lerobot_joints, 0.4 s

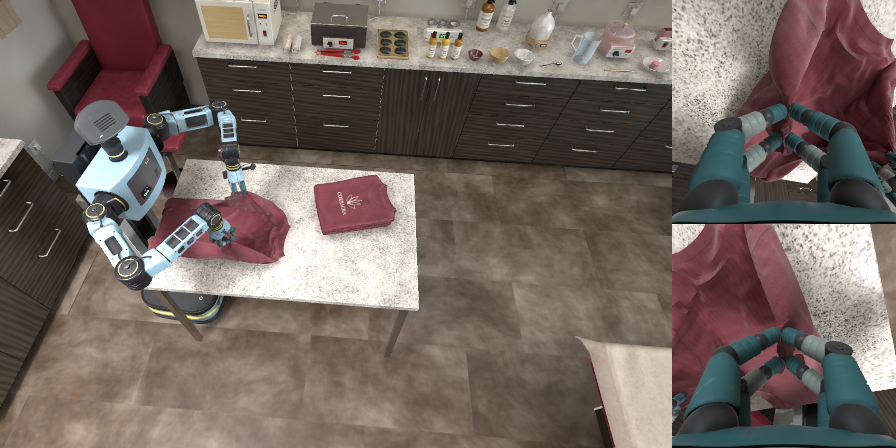R joints 88 47 -86 109 -85 85 -2, 444 -124 168, -1 17 -98, -43 -89 -15, 0, tips 19 -9 128, 19 4 128, -19 8 129, -19 -8 128. L joints 79 44 -73 113 -91 92 12, 431 107 179, 1 -17 -99, 57 -81 15, 0, tips 19 11 129, 19 -4 127, -19 -8 128, -19 8 128. Torso joints 683. Base. Camera 1016 -897 1540, -9 55 -83, 99 17 1
{"right_j1.pos": 88.4, "right_j2.pos": 47.1, "right_j3.pos": -85.6, "right_j4.pos": 109.4, "right_j5.pos": -84.9, "right_j6.pos": 84.7, "right_j7.pos": -2.3, "right_grip.pos": 0, "right_thumb_x.pos": 18.8, "right_thumb_y.pos": -9.4, "right_thumb_z.pos": 128.1, "right_index_x.pos": 18.6, "right_index_y.pos": 4.4, "right_index_z.pos": 127.7, "right_middle_x.pos": -18.6, "right_middle_y.pos": 8.4, "right_middle_z.pos": 128.9, "right_ring_x.pos": -18.6, "right_ring_y.pos": -8.2, "right_ring_z.pos": 128.5, "left_j1.pos": 78.7, "left_j2.pos": 44.3, "left_j3.pos": -72.8, "left_j4.pos": 113.0, "left_j5.pos": -90.8, "left_j6.pos": 92.3, "left_j7.pos": 12.2, "left_grip.pos": 0, "left_thumb_x.pos": 18.7, "left_thumb_y.pos": 10.6, "left_thumb_z.pos": 128.8, "left_index_x.pos": 18.6, "left_index_y.pos": -4.1, "left_index_z.pos": 126.5, "left_middle_x.pos": -18.6, "left_middle_y.pos": -8.2, "left_middle_z.pos": 128.5, "left_ring_x.pos": -18.6, "left_ring_y.pos": 7.7, "left_ring_z.pos": 128.3, "t1.pos": 683.4, "forward.pos": 0.0, "left.pos": 0.0, "turn_left.pos": 0.0}

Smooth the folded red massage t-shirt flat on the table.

{"right_j1.pos": 88.1, "right_j2.pos": 47.6, "right_j3.pos": -85.4, "right_j4.pos": 109.2, "right_j5.pos": -84.3, "right_j6.pos": 84.4, "right_j7.pos": -3.1, "right_grip.pos": 0, "right_thumb_x.pos": 18.6, "right_thumb_y.pos": 5.2, "right_thumb_z.pos": 120.2, "right_index_x.pos": 18.6, "right_index_y.pos": -18.6, "right_index_z.pos": 112.7, "right_middle_x.pos": -18.6, "right_middle_y.pos": -16.8, "right_middle_z.pos": 113.0, "right_ring_x.pos": -18.6, "right_ring_y.pos": 17.1, "right_ring_z.pos": 113.2, "left_j1.pos": 78.8, "left_j2.pos": 41.8, "left_j3.pos": -73.2, "left_j4.pos": 111.6, "left_j5.pos": -91.3, "left_j6.pos": 91.9, "left_j7.pos": 13.8, "left_grip.pos": 0, "left_thumb_x.pos": 18.7, "left_thumb_y.pos": -6.3, "left_thumb_z.pos": 119.8, "left_index_x.pos": 18.6, "left_index_y.pos": 16.4, "left_index_z.pos": 113.6, "left_middle_x.pos": -18.6, "left_middle_y.pos": 16.8, "left_middle_z.pos": 113.3, "left_ring_x.pos": -18.6, "left_ring_y.pos": -17.0, "left_ring_z.pos": 112.9, "t1.pos": 683.4, "forward.pos": 0.2, "left.pos": 0.0, "turn_left.pos": 0.0}
